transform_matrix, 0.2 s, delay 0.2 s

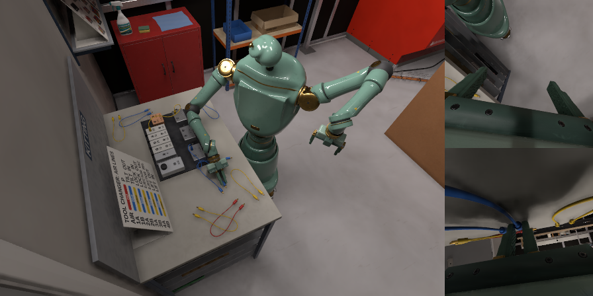R 564 14 866, 44 68 -59, -84 54 -1, 13. L 284 392 1118, -14 -3 -99, 1 100 -3, 110. Base. Camera 1112 326 2020, -52 -30 -80, -51 86 0
right matrix: -0.309 -0.844 0.438 0.564 -0.498 0.536 0.682 0.014 -0.810 -0.007 -0.586 0.866; gripper: 0.013
left matrix: -0.990 0.010 -0.138 0.284 0.014 0.999 -0.028 0.392 0.138 -0.030 -0.990 1.118; gripper: 0.110
base: 0.000 0.000 0.000

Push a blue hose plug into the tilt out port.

right matrix: -0.309 -0.844 0.438 0.564 -0.498 0.536 0.682 0.013 -0.810 -0.008 -0.586 0.882; gripper: 0.000
left matrix: -0.990 0.010 -0.138 0.284 0.014 1.000 -0.028 0.392 0.138 -0.030 -0.990 1.118
